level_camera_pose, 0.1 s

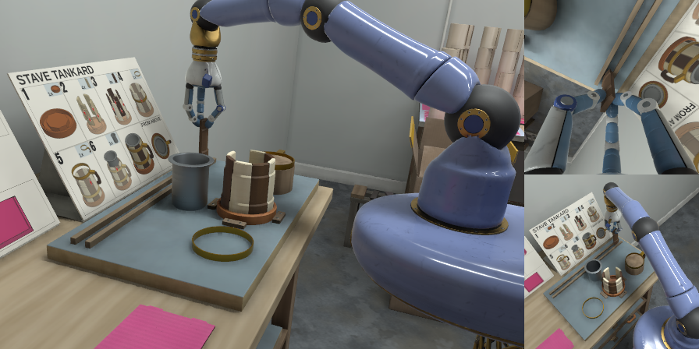R -126 282 1152, 0 100 0, -95 0 32, 6, tips 0 -18 146, 6 4 145, -6 5 145. Base. Camera 1220, 3 33 94, 100 -9 0
R468570538500600500405500532006t500500500i500500500m500500500 B500500500

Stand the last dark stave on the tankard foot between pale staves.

R469563537499600500404499527005t500516491i481488485m519488485
